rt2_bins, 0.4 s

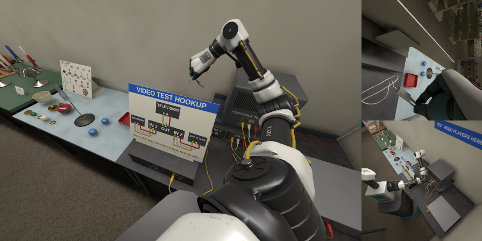R 463 -463 384, 52 -18 -83, 10 98 -15, 0, tips 15 41 126, 16 55 126, 7 44 63, -10 43 56, -22 42 51. Base. Head -38 45. Camera 67 -56 669, 53 -43 -73, -62 -79 1

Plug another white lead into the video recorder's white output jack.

0 128 128 162 130 110 124 254 128 128 128 128 128 128 128 128 128 128 128 128 128 128 128 128 128 128 128 128
